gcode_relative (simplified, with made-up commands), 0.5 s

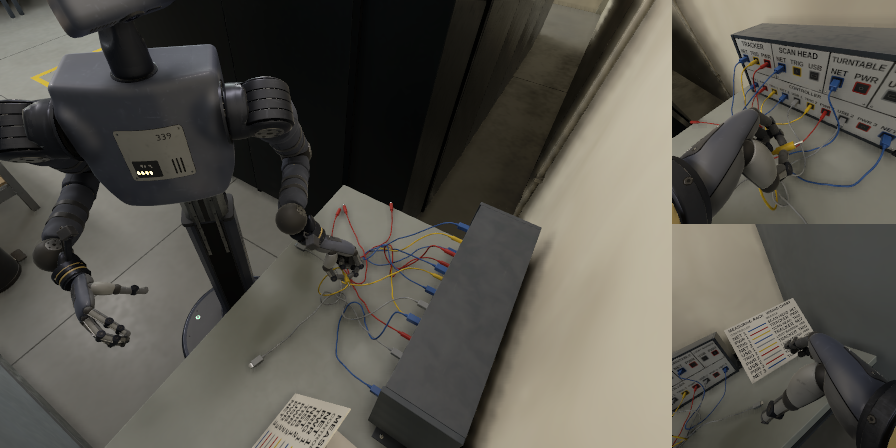R 314 -116 242, 22 86 -46, 97 -14 20, 96, tips 15 -12 123, 21 106 124, 4 106 125, -13 107 122, -28 104 102. L 288 365 165, 49 7 -87, 14 -99 0, 0, tips 16 -36 106, 19 -55 108, 7 -45 62, -11 -43 56, -22 -42 51. Base. Camera 749 209 979, -62 16 -77, 22 98 3

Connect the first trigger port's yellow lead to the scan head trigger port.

T2 G91 G1 X0.3 Y119.9 Z27.1 A-0.1 B1.0 C25.7 S0.0
T2 M100 (thumb) -2.0 0.0 0.9
T2 M100 (index) 0.3 1.0 -1.0
